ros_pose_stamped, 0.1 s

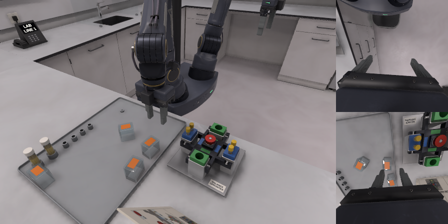R 250 -473 1074, 0 0 -100, 100 8 0, 42. L 356 125 1226, 0 0 -100, 0 100 0, 110. Base. Camera 584 -817 1471, -50 60 -62, 78 63 -2
right_pose: {position: {x: 0.2501, y: -0.4727, z: 1.0736}, orientation: {x: 0.678, y: 0.735, z: 0.001, w: 0.000}}
right_gripper: {position: 0.0424}
left_pose: {position: {x: 0.3556, y: 0.1250, z: 1.2255}, orientation: {x: 0.000, y: -1.000, z: 0.000, w: 0.001}}
left_gripper: {position: 0.1100}
base: {forward: 0.0000, left: 0.0000, turn_left: 0.000}

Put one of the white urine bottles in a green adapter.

right_pose: {position: {x: 0.2138, y: -0.5122, z: 1.0669}, orientation: {x: 0.678, y: 0.735, z: -0.001, w: 0.000}}
left_pose: {position: {x: 0.3557, y: 0.1252, z: 1.2255}, orientation: {x: 0.000, y: -1.000, z: -0.001, w: 0.001}}
base: {forward: -0.0001, left: 0.0000, turn_left: 0.000}
